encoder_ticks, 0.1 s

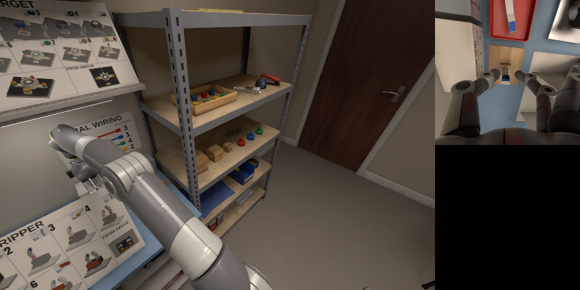R joints -16 57 7 43 -40 100 160, 751 221 148, -3 -7 -100, -98 -18 4, 30, tips 0 -28 176, 30 124 157, 0 25 178, -30 123 159. Torso joints 686. Base. Camera 11 105 771, 65 -48 -59, -59 -80 0
1862,2693,2128,2541,1592,3186,3871,30,0,-28,176,30,124,157,0,25,178,-30,123,159,686,0,0,2048

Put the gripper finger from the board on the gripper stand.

1847,2744,2124,2429,1593,3284,3850,30,0,-27,176,30,125,157,0,25,178,-30,125,157,686,0,0,2048
